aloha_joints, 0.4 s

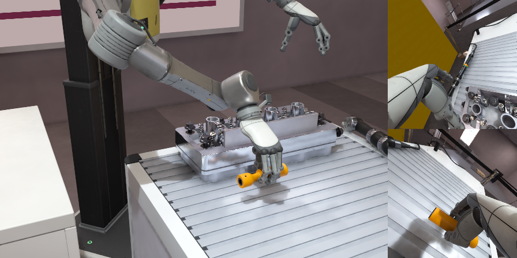R joints 59 67 -90 106 33 -70 117, 653 -404 73, 0 0 -100, 74 -68 0, 28, tips 15 27 134, 24 71 135, 6 72 135, -11 65 131. L joints 103 36 -89 86 -108 69 -102, 674 -30 320, 0 0 -100, -100 0 0, 104, tips 9 10 133, 25 -112 135, 6 -113 135, -11 -113 131. Torso joints 737. Camera 820 -1368 612, -33 86 -39, 94 35 -1
[1.804, 0.633, -1.550, 1.498, -1.886, 1.199, -1.786, 1.00, 0.009, 0.010, 0.133, 0.025, -0.112, 0.135, 0.006, -0.113, 0.135, -0.011, -0.113, 0.131, 1.021, 1.169, -1.577, 1.842, 0.572, -1.219, 2.041, 0.27, 0.015, 0.027, 0.134, 0.024, 0.071, 0.135, 0.006, 0.072, 0.135, -0.011, 0.065, 0.131, 0.737]

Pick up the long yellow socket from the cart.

[1.802, 0.631, -1.546, 1.497, -1.882, 1.199, -1.781, 0.97, 0.009, 0.006, 0.134, 0.025, -0.109, 0.136, 0.006, -0.109, 0.135, -0.011, -0.110, 0.131, 1.028, 1.177, -1.573, 1.853, 0.582, -1.226, 2.034, 0.12, 0.018, 0.063, 0.120, 0.022, 0.048, 0.127, 0.006, 0.059, 0.130, -0.011, 0.061, 0.130, 0.737]
